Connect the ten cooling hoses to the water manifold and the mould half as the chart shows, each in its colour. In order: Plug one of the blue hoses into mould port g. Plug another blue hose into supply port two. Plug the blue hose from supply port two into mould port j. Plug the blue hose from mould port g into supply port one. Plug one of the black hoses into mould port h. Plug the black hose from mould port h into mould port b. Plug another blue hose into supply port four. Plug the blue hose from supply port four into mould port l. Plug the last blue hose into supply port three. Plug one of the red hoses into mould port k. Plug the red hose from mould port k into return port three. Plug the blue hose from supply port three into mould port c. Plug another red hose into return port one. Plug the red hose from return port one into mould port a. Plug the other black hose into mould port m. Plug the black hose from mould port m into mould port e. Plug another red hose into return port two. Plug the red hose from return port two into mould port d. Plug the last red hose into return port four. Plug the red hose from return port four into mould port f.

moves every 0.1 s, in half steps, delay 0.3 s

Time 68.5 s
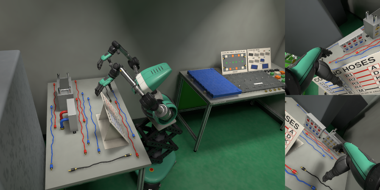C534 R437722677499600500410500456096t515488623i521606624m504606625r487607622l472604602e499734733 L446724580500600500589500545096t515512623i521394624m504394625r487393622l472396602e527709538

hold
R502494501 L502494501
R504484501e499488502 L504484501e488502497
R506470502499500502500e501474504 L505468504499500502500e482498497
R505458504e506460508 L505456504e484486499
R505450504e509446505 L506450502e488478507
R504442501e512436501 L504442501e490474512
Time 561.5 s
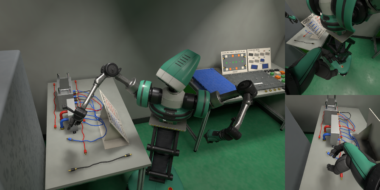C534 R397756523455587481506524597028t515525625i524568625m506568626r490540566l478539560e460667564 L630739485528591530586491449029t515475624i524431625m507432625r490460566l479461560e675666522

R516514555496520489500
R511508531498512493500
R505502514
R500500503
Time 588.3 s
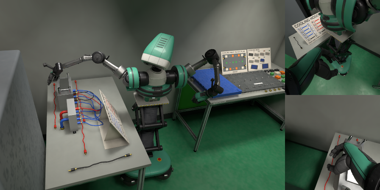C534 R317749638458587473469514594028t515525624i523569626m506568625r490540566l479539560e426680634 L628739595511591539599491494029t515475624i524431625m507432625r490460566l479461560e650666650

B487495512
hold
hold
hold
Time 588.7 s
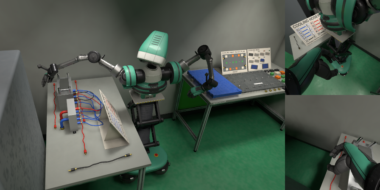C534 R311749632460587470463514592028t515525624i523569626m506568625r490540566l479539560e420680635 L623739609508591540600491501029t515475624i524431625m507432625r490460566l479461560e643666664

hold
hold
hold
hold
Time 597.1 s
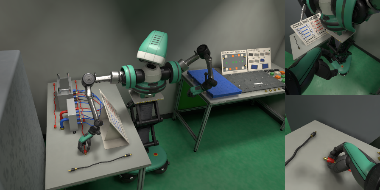C534 R419807510504594467406493468014t515531624i524559625m506560625r490540558l479540553e415710594 L623739610508591540600491501029t515475624i524431625m507432625r490460566l479461560e643666665

R500456466500496496500
R501444459500496496500
R504436454499496496500t502513496r500502499
R508432454499496496500
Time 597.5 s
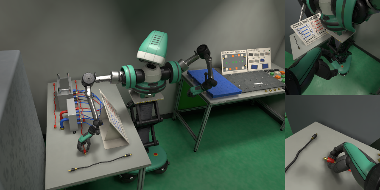C534 R419802506506594468406494467014t515531624i524559625m506560625r490542556l478541551e415708594 L623739610508591540600491501029t515475624i524431625m507432625r490460566l479461560e643666665

R513428454497494497500
R517424455495494498500
R517422455495496498500
R517420455494496496500
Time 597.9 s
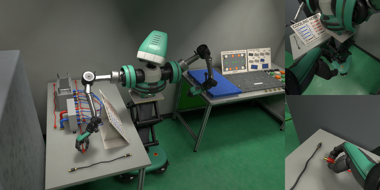C534 R421786495510594466407496463014t515531624i524559625m506560625r490543556l478541551e415707594 L623739610508591540600491501029t515475624i524431625m507432625r490460566l479461560e643666665

R517422455492496497500
R518422457492496497500
R518422457493496498500
R520420456495494498500
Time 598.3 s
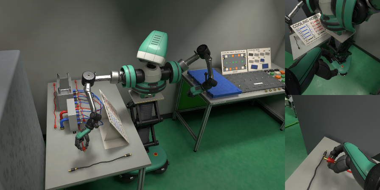C534 R425770486513592462408496461014t515531624i524559625m506560625r490543556l478541551e416707594 L623739610508591540600491501029t515475624i524431625m507432625r490460566l479461560e643666665

R517418459493494498500
R516418464492496497500
R515414471492496497500
R514412475492496497500
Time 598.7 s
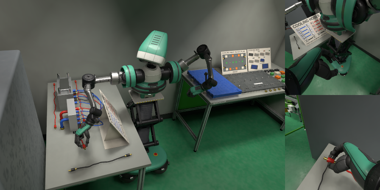C534 R428755478515590460409496458014t515531624i524559625m506560625r490543556l478541551e417712590 L623739610508591540600491501029t515475624i524431625m507432625r490460566l479461560e643666665

R511410483493496498500
R510410488493498498500
R511408489492498497500
R511410489492496497500e518504469
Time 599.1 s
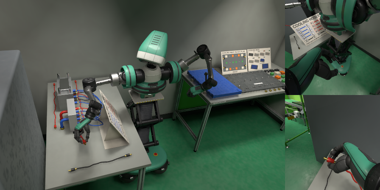C534 R430737473518588456411496456014t515531624i524559625m506560625r490543556l478541551e419716585 L623739610508591540600491501029t515475624i524431625m507432625r490460566l479461560e643666665

R509410490492496497500e523504465
R510408492492496497500e526500462
R510408492492498497500t502514496m500494498
R509408490493498498500t502513496m500495498
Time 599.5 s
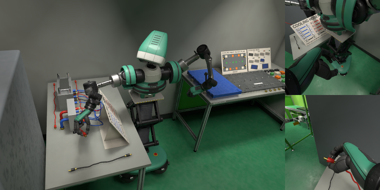C534 R432718471521585452411496454014t515531624i524559625m506560625r490543556l478541551e423718579 L623739610508591540600491501029t515475624i524431625m507432625r490460566l479461560e643666665

R511408489493496498500
R512408491493496498500t502514496i498492498
R510408492492498497500t502513496i498493497
R510408492492498497500
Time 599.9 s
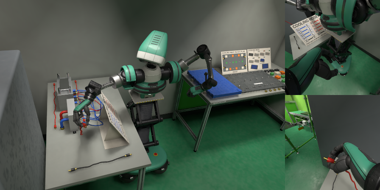C534 R434699469524582448412496452014t515531624i524559625m506560625r490543556l478541551e430716570 L623739610508591540600491501029t515475624i524431625m507432625r490460566l479461560e643666665

R510408492492496497500t502514496m500494497e537450473
R510410492493496498500t502516495i499492497m500493497e532440483 Le500496500
R506426493493498498500t502518494i499491497e522444491
R505448496t502519494i499490497m499493497e518464497
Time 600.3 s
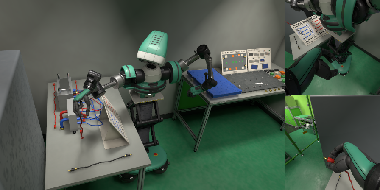C534 R436680467528579445414496450014t515531624i523559625m506560625r490543556l478541551e439708563 L623739610508591540600491501029t515475624i524431625m507432625r490460566l479461560e643666665

R501472497496500500500t502513496i499493498m499495498
R502488499
hold
hold
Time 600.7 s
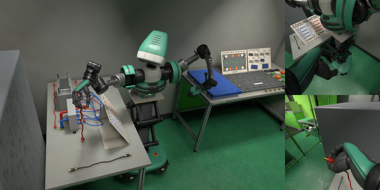C534 R437669466529577443414495449013t515531624i524559625m506560625r490543556l478541551e443699561 L623739610508591540600491501029t515475624i524431625m507432625r490460566l479461560e643666665

hold
R500500500
hold
R501512504503502501500
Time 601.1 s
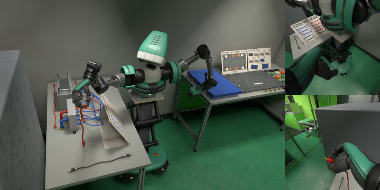C534 R437669466529577442414494449014t515531624i523559625m506560625r490543556l478541551e442699561 L623739610508591540600491501029t515475624i524431625m507432625r490460566l479461560e643666665

R506534510505506502500
R513560517508510503500
R514580520508512503500t502514496
R516590526510514505500t502516495i499492497m500494497
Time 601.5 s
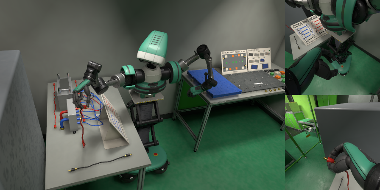C534 R438672467527578443413494451014t515531624i523559625m506560625r490543556l478541551e441701562 L623739610508591540600491501029t515475624i524431625m507432625r490460566l479461560e643666665

R516594530512516504500t502518494i498491497m500493497
R514592535512518504500t502519494i498490497m500492497
R509590541512518504500
R506586549511520502500
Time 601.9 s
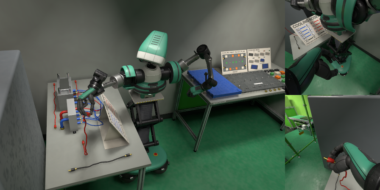C534 R441690472519582446409494460013t515531624i524559625m507560625r490543556l478541551e433710567 L623739610508591540600491501029t515475624i524431625m507432625r490460566l479461560e643666665

R502584555511522502500
R498580561509522501500
R494574567509522501500
R489568573509524501500
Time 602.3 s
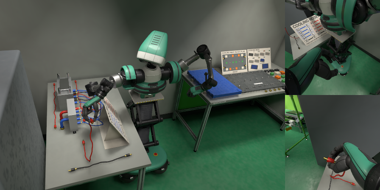C534 R442708481509586449404495473013t515531624i523559625m507560625r490543556l478541551e426715575 L623739610508591540600491501029t515475624i524431625m507432625r490460566l479461560e643666665

R486562576507526502500
R484560577506526500500
R483558579506526500500
R482556582506528500500
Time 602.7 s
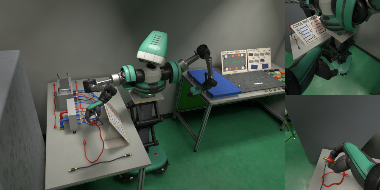C534 R441723496500588452401494489013t515531624i523559625m507560625r490543556l478541551e419713585 L623739610508591540600491501029t515475624i524431625m507432625r490460566l479461560e643666665

R480552583506530500500
R478550583507530497500
R479546585507532497500
R479544585508534499500
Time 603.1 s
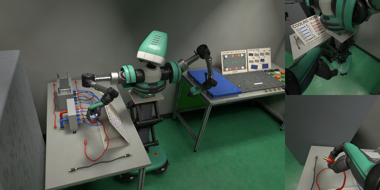C534 R437735512491589456401494509013t515531624i523559625m507560625r490543556l478541551e415708596 L623739610508591540600491501029t515475624i524431625m507432625r490460566l479461560e643666665

R478540588510534498500e496462540
R476536588509536496500e500444545
R474530589509538496500e508432544
R474526587509540496500e514428542
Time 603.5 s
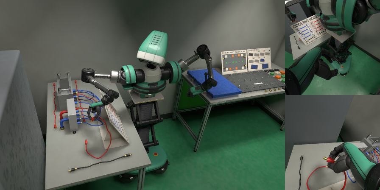C534 R432745533482592465406495533013t515531624i523559625m507560625r490543556l478541551e413702605 L623739610508591540600491501029t515475624i524431625m507432625r490460566l479461560e643666665

R475522587509540495500e522424541
R475520585509540495500e528418540
R475522585509538495500e538416537
R474524583506538493500e536432533
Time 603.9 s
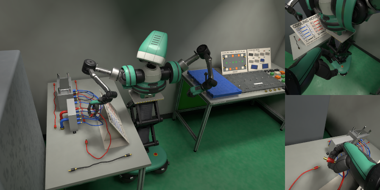C534 R428751549477594474417495555013t515531624i523559625m507560625r490543556l478541551e416687614 L623739610508591540600491501029t515475624i524431625m507432625r490460566l479461560e643666665

R476526578506538493500e522462530
R478534571508538493500
R480544559508538493500
R482552548506538493500
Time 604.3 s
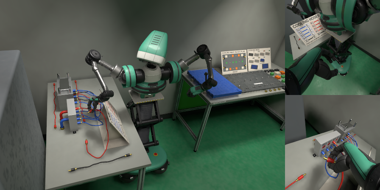C534 R423756566475596484434495575013t515531624i523559625m507560625r490543556l478541551e422673622 L623739610508591540600491501029t515475624i524431625m507432625r490460566l479461560e643666665

R485560538505538492500
R489560528505534492500
R494552517504526494500
R497534510503516497500
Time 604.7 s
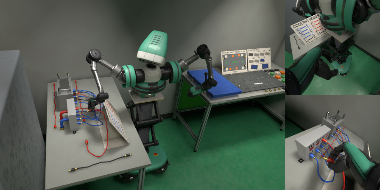C534 R419767578478597495456495590013t515531624i523559625m507560625r490543556l478541551e422674621 L623739610508591540600491501029t515475624i524431625m507432625r490460566l479461560e643666665

R499514503499508498500
Rt502513496i499493497m499495497
R500498500500500500500
hold
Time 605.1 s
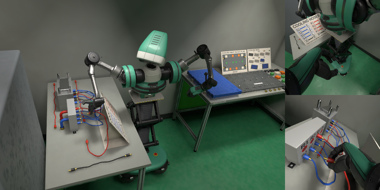C534 R419775580481598499469494595013t515531624i523559625m507560625r490543556l478541551e420678617 L623739610508591540600491501029t515475624i524431625m507432625r490460566l479461560e643666665

Ri499493498
hold
R498500501
R486502497499500503500
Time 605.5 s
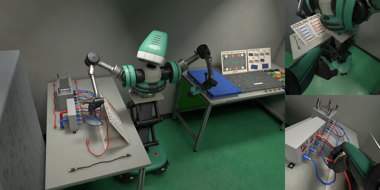C534 R418775580481598499469494595014t516531624i523560625m506560625r490543556l478541551e420678617 L623739610508591540600491501029t515475624i524431625m507432625r490460566l479461560e643666665

R469506493498498507500
R454512486497498510500
R442516482496498512500
R440516482494498513500t501514496
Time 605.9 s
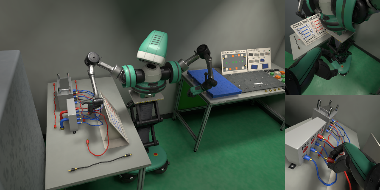C534 R415775579478598499469494595014t516531624i523560625m506560625r490543556l478541551e420678617 L623739610508591540600491501029t515475624i524431625m507432625r490460566l479461560e643666665

R445512485495498510500t501515495i499491497m500494498e495512493
R459506488t501517494m499493497
R470502490499500503500t501518494i499490496m499492497
R481500495499500503500t501515495i498491497m499493497
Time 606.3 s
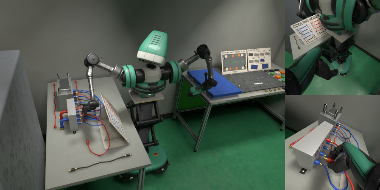C534 R402779575471595496468494595013t516531624i524559625m507560625r490543556l478541551e419679614 L623739610508591540600491501029t515475624i524431625m507432625r490460566l479461560e643666665

R488500496t501512497i499493498m500495498
R494498496
Rt503515496m500494498
Rt504517495i498492497
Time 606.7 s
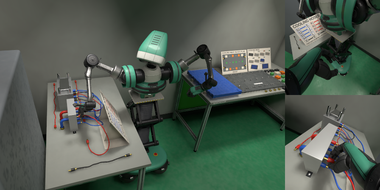C534 R399779574470595495468494595013t514531624i524559625m506560625r490543556l478541551e419680614 L624739610508591540600491501029t515475624i524431625m507432625r490460566l479461560e643666665

Rt504519494i498490497m500492497
hold
R500500500
R515500505
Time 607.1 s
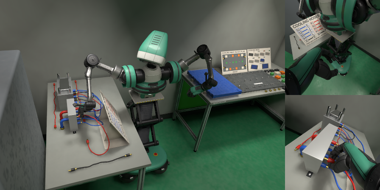C534 R399779574470595495468494595013t514531624i523559625m506560625r490543556l478541551e419680614 L624739610508591540600491501029t515475624i524431625m507432625r490460566l479461560e643666665

R532502511
R552500519t503516495i498492497m499494498
R560498522t503513496i499493497m499495498
R540498515
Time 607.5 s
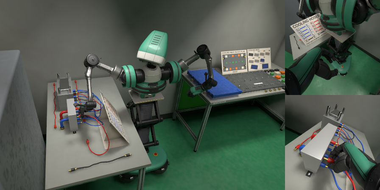C534 R402779575469595495468495595013t515531624i524559626m507560625r490543556l478541551e419680614 L623739610508591540600491501029t515475624i524431625m507432625r490460566l479461560e643666665

R515498505i499493497
Rt503514496
Rt502513496
hold
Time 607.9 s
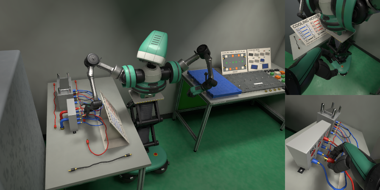C534 R410779578469595495468495595013t515531624i524559625m506560625r490543556l478541551e419679614 L624739610508591540600491501029t515475624i524431625m507432625r490460566l479461560e643666665

hold
R492498497
R477498492
R463500488501498497500
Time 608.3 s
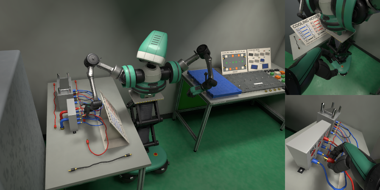C534 R410779578469595495468495595013t515531624i524560625m506560625r490543556l478541551e419679614 L623739610508591540600491501029t515475624i524431625m507432625r490460566l479461560e643666665

R458500486
R461498487
R470498490
R480498493
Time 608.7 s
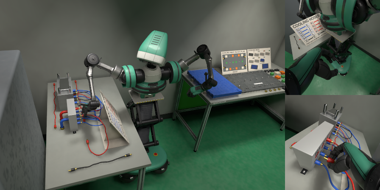C534 R403779576471595495467494594013t515531624i524560625m506560625r490543556l478541551e419679614 L623739610508591540600491501029t515475624i524431625m507432625r490460566l479461560e643666665

R488498496
hold
R497500499
hold
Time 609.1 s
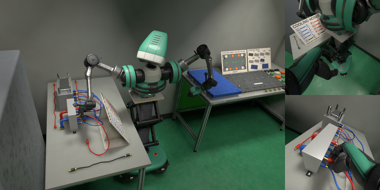C534 R399779574471596495467495594013t515531624i524559625m506560625r490543556l478541551e419679614 L623739610508591540600491501029t515475624i524431625m507432625r490460566l479461560e643666665

hold
hold
R495500498500504500500
R490502495500508500500t503517494i498491497m500494497
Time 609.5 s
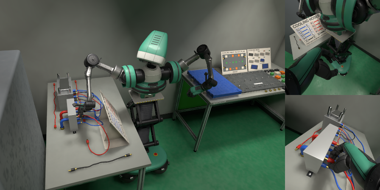C534 R398779574470595495467495594014t515531624i524559625m506560625r490543556l478541551e419679614 L623739610508591540600491501029t515475624i524431625m507432625r490460566l479461560e643666665

R485502495500508500500t503519494i498490497m500493497
R485500495500506500500t505522492i498489496m500491495
R488500496t506524491i498488496m500490495
R490502497500498500500t506525491m499489495
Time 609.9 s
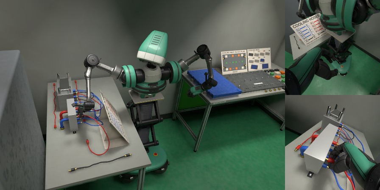C534 R397779574471596497471494596013t513531624i523559625m506560625r490543556l478541551e419680613 L624739610508591540600491501029t515475624i524431625m507432625r490460566l479461560e643666665

Ri498487495
hold
Rm500489495
hold
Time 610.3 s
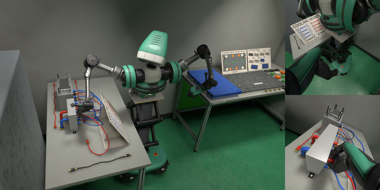C534 R396779573471596497471494596013t514531624i523559625m506560625r490543556l478541551e419681613 L624739610508591540600491501029t515475624i524431625m507432625r490460566l479461560e643666665

Rt505519494i499491497m500492497
R497502499t502507498i500497499m499497499e496506506
R500502500498502501500t500499500i500501500m499500500
R503502503494508502500t500499500m500501500
R508502503491516505500t500499500i499502500m500502500
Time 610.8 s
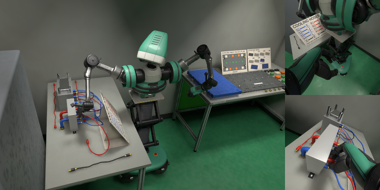C534 R396779573470595497471494595013t514531624i523559625m506560625r490543556l478541551e418681613 L624739610508591540600491501029t515475624i524431625m507432625r490460566l479461560e643666665

R513504506488524509500t500498500i500503500m500503500
R518504508487528509500t500497500i500504500m500504500
R518504508485530512500
R518504508485532512500
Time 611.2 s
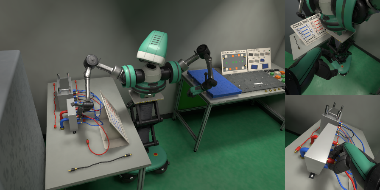C534 R397779574467594495479498598018t514529624i523561625m506562625r490543556l478541551e418681614 L623739610508591540600491501029t515475624i524431625m507432625r490460566l479461560e643666665

R517504506485532512500i500501500
R517504506488532513500
R514504503492526512500
R510502503493518509500
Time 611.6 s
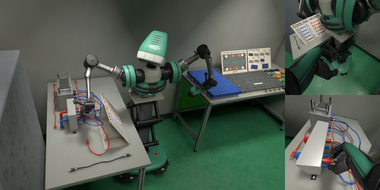C534 R401780575458591494500507600024t514526624i523564625m506565625r490543556l478541551e418682614 L623739610508591540600491501029t515475624i524431625m507432625r490460566l479461560e643666665

R505500502495510504500t500501500i500501500r500498502l500499501
Rt501501500r500499504l500499503
Rt501501500r500498507l501498507
Rt501501500i500501500m501501500
